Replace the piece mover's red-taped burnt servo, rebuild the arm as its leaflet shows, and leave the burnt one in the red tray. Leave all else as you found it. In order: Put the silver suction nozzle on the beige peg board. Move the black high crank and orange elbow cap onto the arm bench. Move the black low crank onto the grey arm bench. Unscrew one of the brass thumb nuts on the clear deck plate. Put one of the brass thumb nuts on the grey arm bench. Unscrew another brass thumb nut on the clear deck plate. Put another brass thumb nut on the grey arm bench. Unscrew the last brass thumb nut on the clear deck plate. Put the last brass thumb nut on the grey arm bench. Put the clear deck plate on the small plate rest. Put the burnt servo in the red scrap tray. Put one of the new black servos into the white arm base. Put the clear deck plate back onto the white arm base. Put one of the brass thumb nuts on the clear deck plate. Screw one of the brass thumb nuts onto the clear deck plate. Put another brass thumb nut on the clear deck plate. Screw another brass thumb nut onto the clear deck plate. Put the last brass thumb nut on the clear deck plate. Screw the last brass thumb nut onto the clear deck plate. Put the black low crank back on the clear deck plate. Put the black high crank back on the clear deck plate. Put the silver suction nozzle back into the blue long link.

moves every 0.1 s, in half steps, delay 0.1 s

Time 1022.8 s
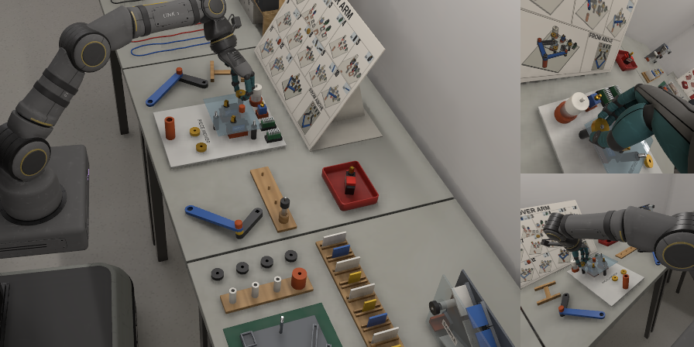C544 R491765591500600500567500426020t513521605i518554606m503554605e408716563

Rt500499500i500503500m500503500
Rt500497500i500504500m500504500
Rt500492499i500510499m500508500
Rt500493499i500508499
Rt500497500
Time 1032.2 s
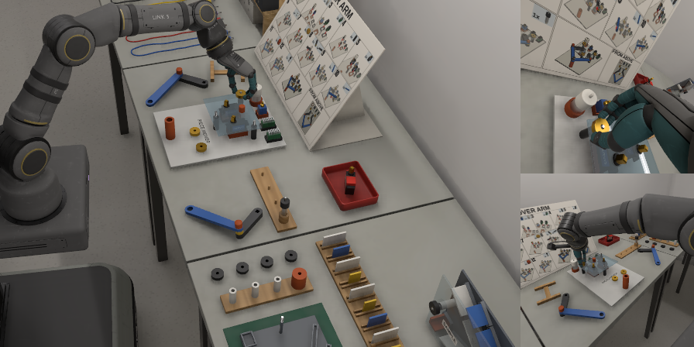C544 R491765592500600501588500452019t512522604i518553605m504554606e402708557

R500500498500554500500
R500500498498550500500
R500500498498536500500t503511497
hold
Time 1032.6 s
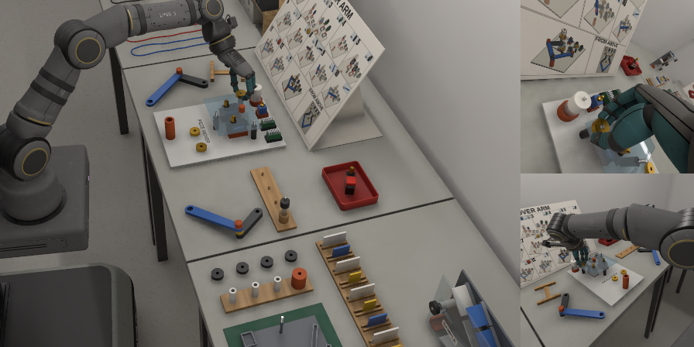C544 R492765592500600500569500428019t511522604i518553605m504554606e407715563

hold
hold
Rt502512497i499493498m500494497
Rt502513496m500493497
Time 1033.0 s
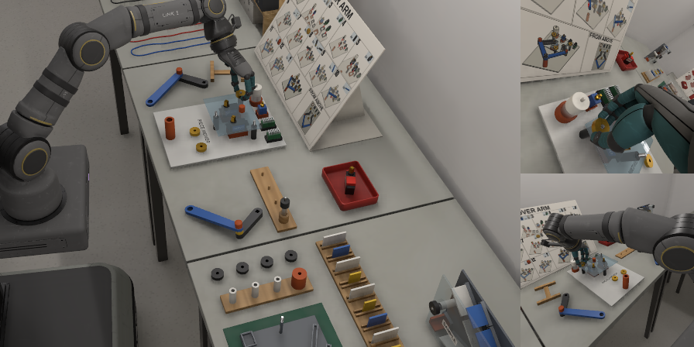C544 R491766592500600500567500426019t512522604i518553605m504554606e408716564

Rt502509498i499495498m500495498
Rt500502500i500499500m500499500
Rt500499500i500501500m500501500
Rt500498500i500502500m500502500
Rt500498500i500502500m500502500
Rt500498500i500503500m500503500
Rt500494500i500507500m500508500
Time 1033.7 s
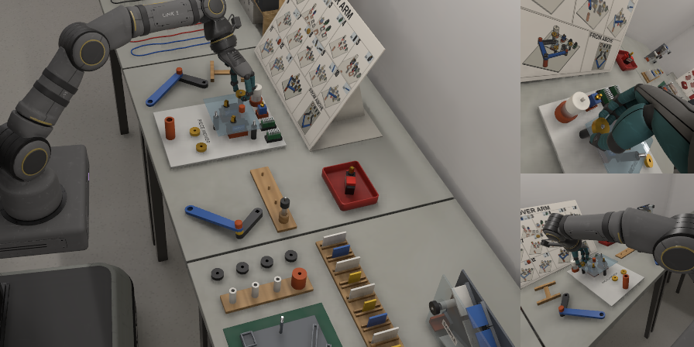C544 R491766592500600500567500426024t512520604i518556605m503556606e408717564

Rt501495500i500507500
Ri500506500
hold
hold
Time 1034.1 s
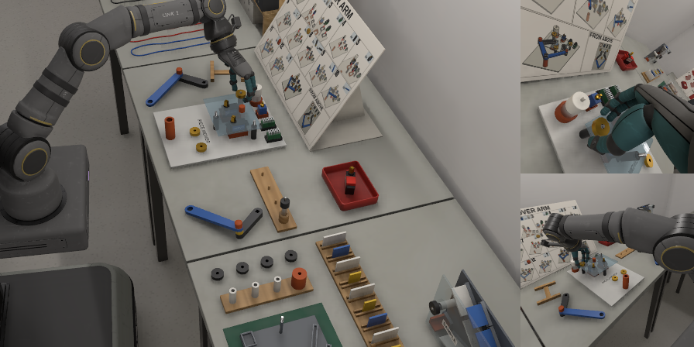C544 R491766592500600500567500426036t512515604i518563605m503564606e408717564

hold
R500496498
R498490496
R498482494502494500500
R498478496500480500500
R500478498500460500500
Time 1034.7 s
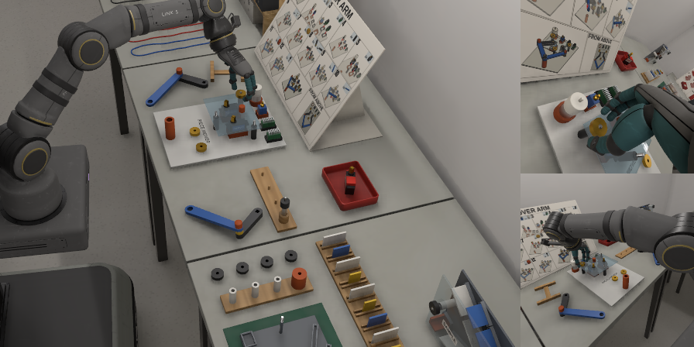C544 R491764591500600500568500426037t513515604i518563605m503564606e407716564

R500484498500436500500
R500492500500418500500
R500496498500406500500
R498498500500402500500
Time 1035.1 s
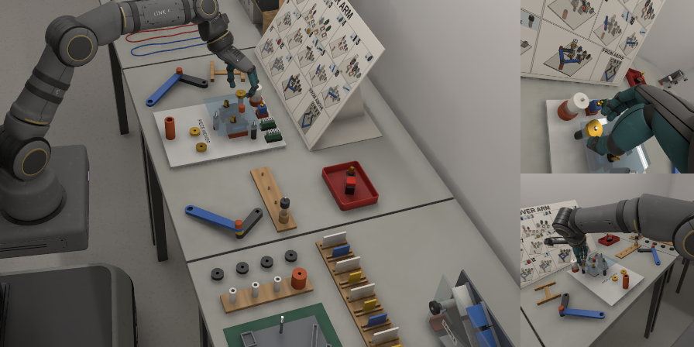C544 R491762591500600500591500458037t513515604i518563605m503564606e402707556

R500498500502400500500
R500498500502400500500
R500498498502400500500
R500498498502400498500
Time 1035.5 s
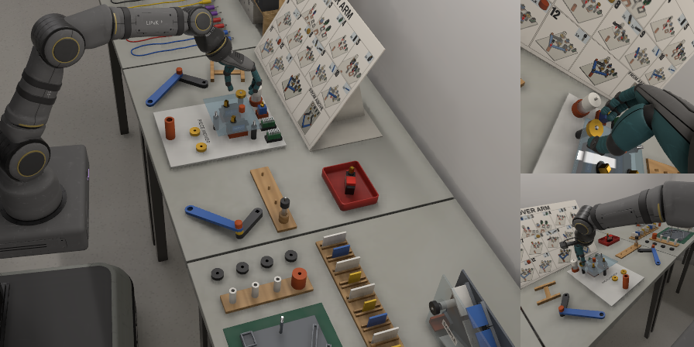C544 R491762592499600500600501509037t513515604i518563605m503564606e399702546

R500498498502398498500
R500498498500398498500
R502498498502398500500
R502496500502398500500
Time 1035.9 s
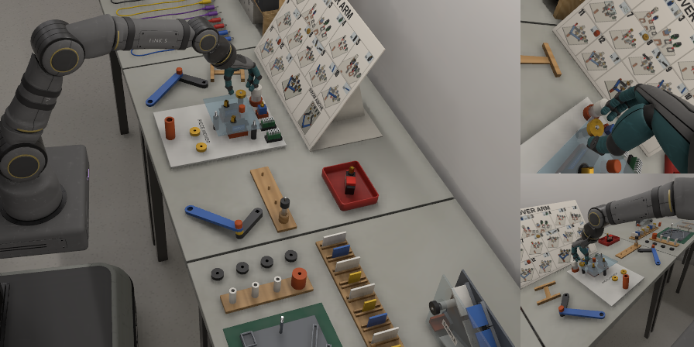C544 R490762591500600499585500553037t513515604i518563605m503564606e401701540

R502496500502398502500
R500496500502398500500
R500498498504398502500
R500500498504398502500
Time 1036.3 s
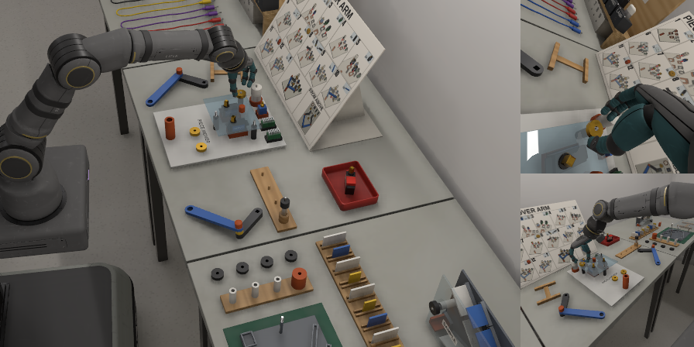C544 R490762592501600499540501592037t513515604i518563605m503564606e412707533

R500500496502398502500
R500500496502402500500
R500500496500414500500
R500502496500432500500
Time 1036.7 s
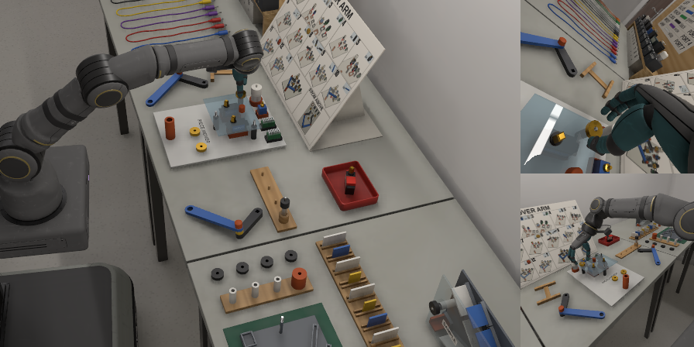C544 R490762592501600500494500600037t513515604i518563605m503564606e422715533

R500510496500458502500
R500516498
R500520498
R500520498
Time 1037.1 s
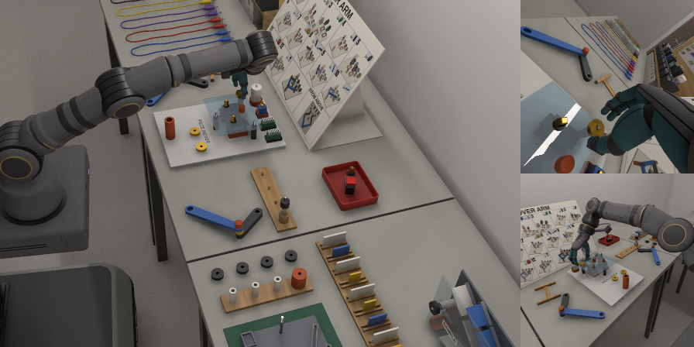C544 R491763591500600500471500596037t513515604i518563605m503564606e429726538

hold
hold
hold
R500500500
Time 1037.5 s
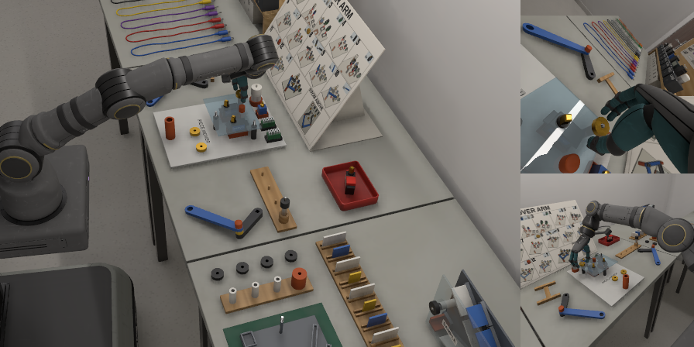C544 R491766591500600500471500596037t513515604i518563605m503564606e429726537

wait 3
Rt500502500i500499500m500498500
Rt500506500i500495500m500494500
hold
Rt500505500i500495500m500494500
Rt500504500i500495500m500494499
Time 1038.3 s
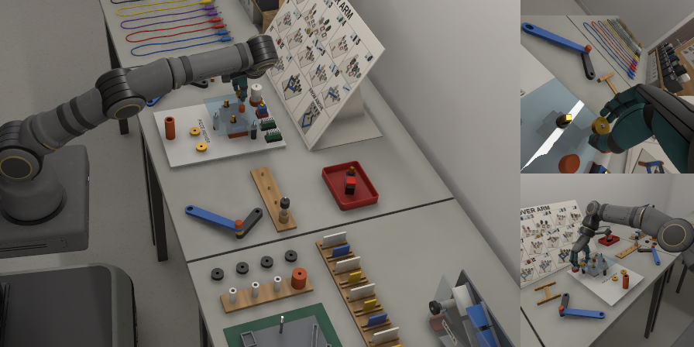C544 R491766591500600500471500596027t513519604i518559605m503559606e429726537

Rt500504500i500495500m500494499
Rt500499500i500495500m500494500
Ri500495500m500499500
Rt500505499i500498499m500499499
